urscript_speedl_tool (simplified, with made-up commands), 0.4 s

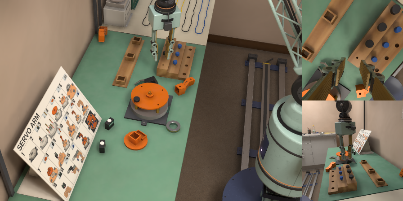R 91 1215 1521, -1 100 -1, 96 1 28, 44. Base. Camera 1339, 3 71 71, 100 -4 0

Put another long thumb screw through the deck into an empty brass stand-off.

speedl(in_tool([0.115, 0.087, 0.015, -0.01, 0.00, -0.64]), a=5)
rq_move(191)
set_base([0.000, 0.000, 0.000])
